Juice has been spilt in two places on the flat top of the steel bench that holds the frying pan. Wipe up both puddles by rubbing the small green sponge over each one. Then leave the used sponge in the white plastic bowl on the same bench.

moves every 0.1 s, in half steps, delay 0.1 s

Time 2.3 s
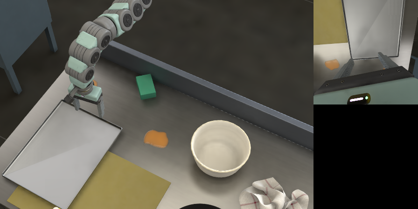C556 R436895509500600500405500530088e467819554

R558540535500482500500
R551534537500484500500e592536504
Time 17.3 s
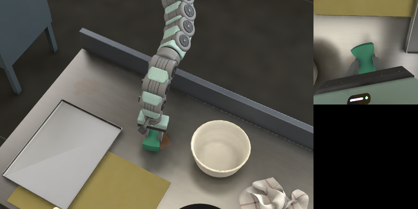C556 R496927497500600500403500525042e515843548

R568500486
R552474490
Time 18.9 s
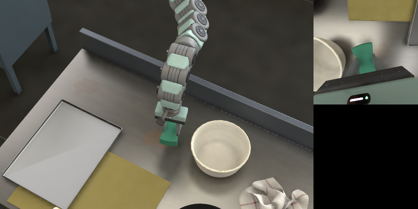C556 R511900490500600499403500525042e527828543

R559432452
R575454453
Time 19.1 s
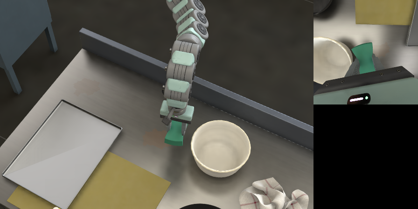C556 R518893485500600500403500525042e527822539

R588474454
R597496464
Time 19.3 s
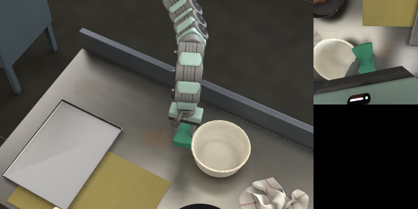C556 R527890480500600500403500525042e527818535

R599512474e528484472
R599530485e528490480
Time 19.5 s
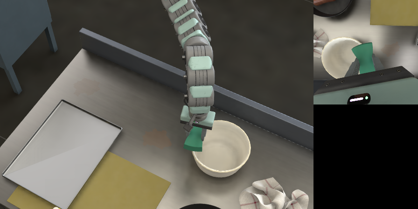C556 R537891478500600501403499525042e530817531

R592546493
R579566505
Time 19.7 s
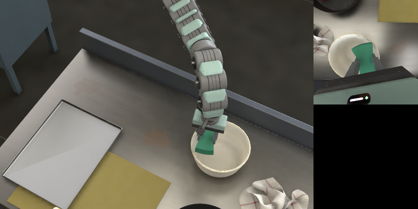C556 R546896477499600501403499525042e534816529

R565580508
R537586506
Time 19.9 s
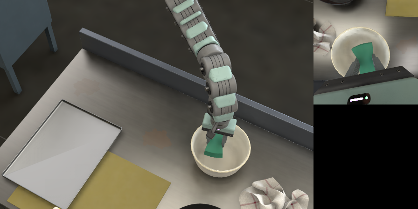C556 R553904478500600501403499525042e538820529

R516586499
R503574494
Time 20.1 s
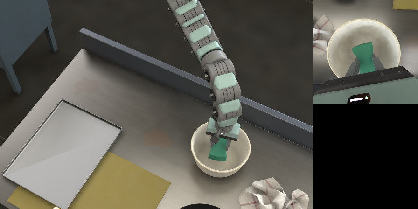C556 R555913478500600501403500525042e539823528

R499560499
R499548499
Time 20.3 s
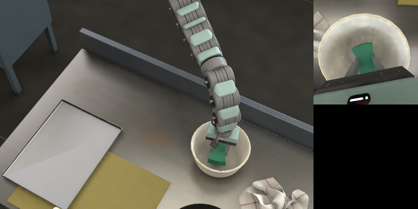C556 R555919478500600501403500525042e539825526

R499538499
hold
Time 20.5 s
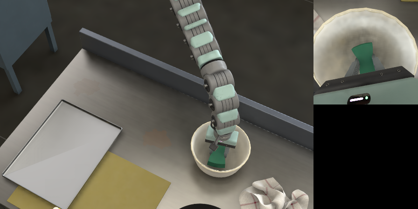C556 R555923477500600500403500525042e539827525

R500506500
hold
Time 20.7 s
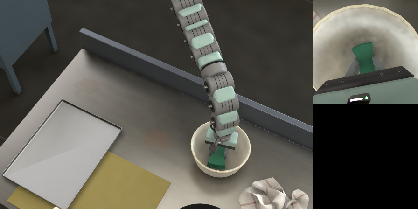C556 R555924478500600500403500525042e539827526

hold
hold
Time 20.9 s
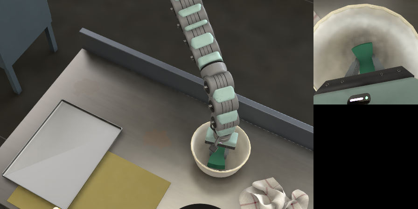C556 R555924478500600500403500525042e539827526

R500500500500500500536
hold
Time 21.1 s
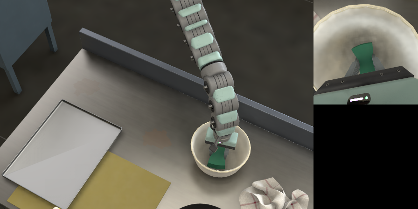C556 R555924478500600500403500525042e539827526

hold
hold
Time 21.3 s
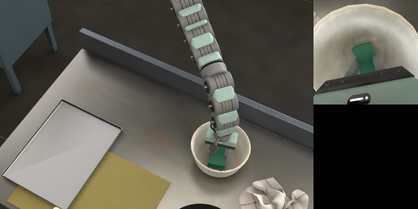C556 R555924478500600500403500525057e539827526

hold
hold
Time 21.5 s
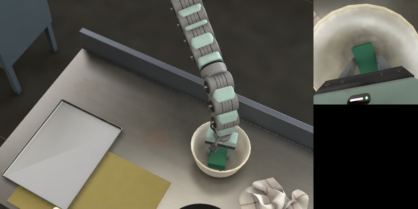C556 R555924478500600500403500525075e539827526

hold
hold
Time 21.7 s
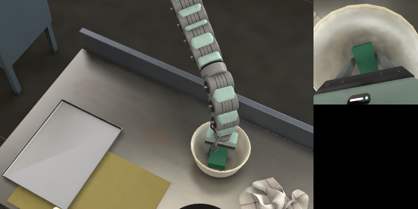C556 R555924478500600500403500525078e539827526

R499486499
R497458500
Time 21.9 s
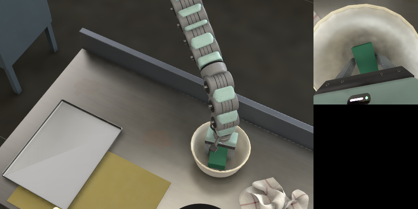C556 R555923477500600500403500525078e539827526

R499428501
R499408501
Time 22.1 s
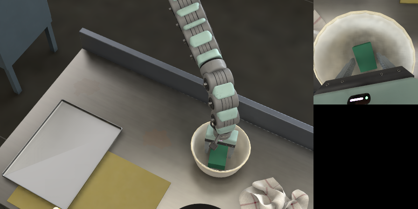C556 R555916478500600500403500525078e538825528

R501394499500500500522e497448508
R503394503
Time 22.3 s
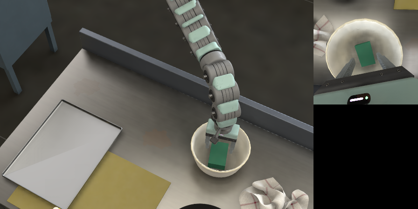C556 R555905478500600499403501525078e538820530

R506402500
R504422504
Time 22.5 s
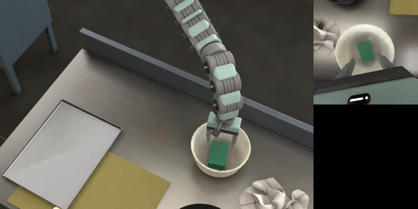C556 R555894478500600499403501525079e538815531

R501446501
R500474500
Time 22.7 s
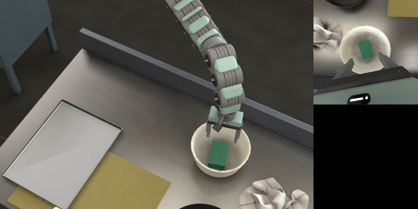C556 R555888478500600499403501525098e538812531

hold
hold
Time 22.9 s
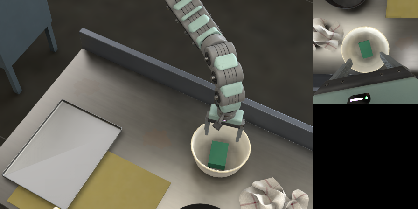C556 R555887478500600499403500525100e538811531

hold
hold
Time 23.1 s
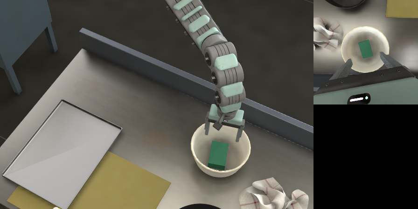C556 R555887478500600500403500525100e538811530

hold
hold
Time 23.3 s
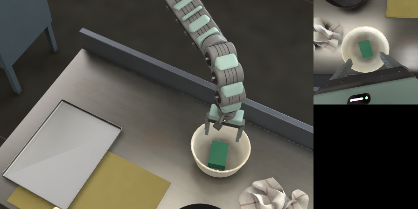C556 R555887478500600500403500525100e538811530

hold
hold
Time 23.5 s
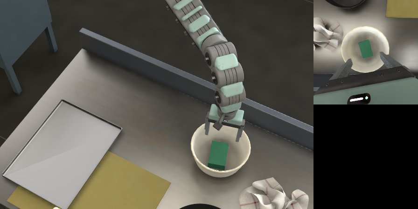C556 R555887478500600500403500525100e538811530

hold
hold
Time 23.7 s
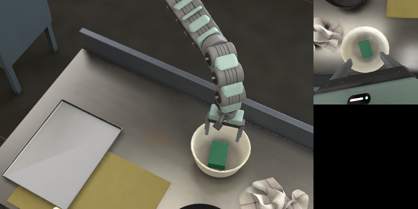C556 R555887478500600500403500525100e538811530

hold
hold
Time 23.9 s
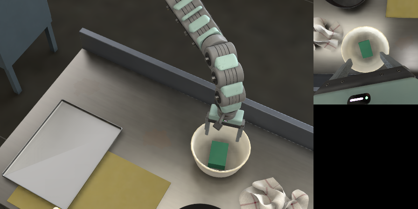C556 R555887478500600500403500525100e538811530

hold
hold
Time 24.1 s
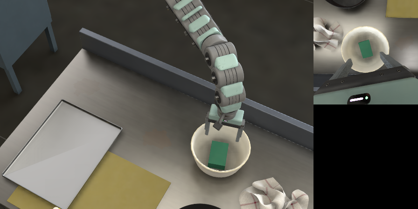C556 R555887478500600500403500525100e538811530

hold
hold
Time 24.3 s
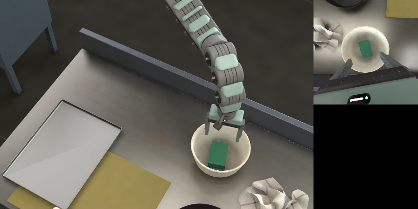C556 R555887478500600500403500525100e538811530

hold
hold
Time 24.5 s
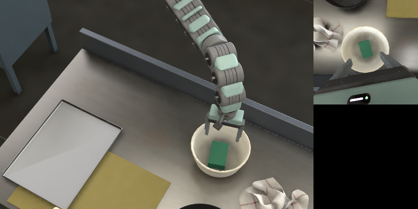C556 R555887478500600500403500525100e538811530

done
